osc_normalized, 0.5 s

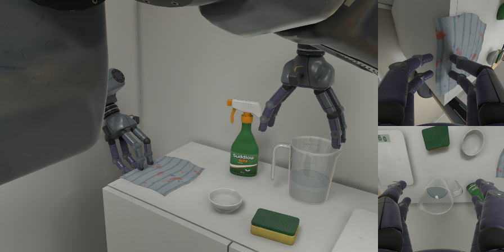R 704 -116 996, 0 0 -100, 0 100 0, 151, tips 22 -87 176, 22 87 176, -22 87 176, -22 -87 176. L 622 345 798, 0 -62 -78, -1 -78 62, 35, tips 22 27 176, 22 -27 176, -22 -28 176, -22 28 176. Camera -94 -369 1290, 76 56 -34, 59 -81 1

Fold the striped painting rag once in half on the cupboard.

[0.000, -0.001, 0.000, 0.000, 0.000, 0.000, -1.00, 0.000, 0.000, 0.000, 0.000, 0.000, 0.000, 0.000, 0.000, 0.000, 0.000, 0.000, 0.000, 0.007, -0.072, 0.015, -0.004, 0.001, -0.025, 0.53, 0.000, 0.000, 0.000, 0.000, 0.000, 0.000, 0.000, 0.000, 0.000, 0.000, 0.000, 0.000]
